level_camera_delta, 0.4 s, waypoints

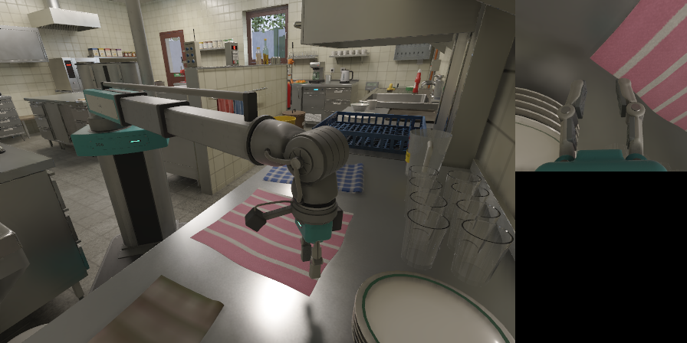R 78 312 327, 0 100 0, -18 0 98, 28. Camera 376, -1 40 92, 100 3 0

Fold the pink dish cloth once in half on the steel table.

R496500496
